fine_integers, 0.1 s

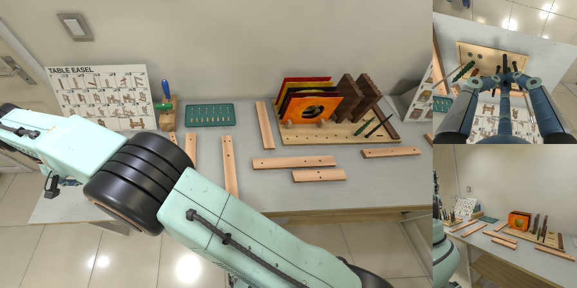R 247 626 201, 0 -1 -100, 23 97 -1, 1, tips 0 -8 145, 7 4 146, -7 5 146. Base. Camera 40 214 742, 54 2 -84, 5 -100 0
24669,62572,20096,-3581,-31185,183,64,0,-764,14534,742,437,14573,-737,464,14579,0,0,0

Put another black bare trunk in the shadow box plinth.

27048,63191,19696,-3576,-31214,63,399,0,603,13730,-1141,-489,13273,1071,-569,13254,-1,15,0
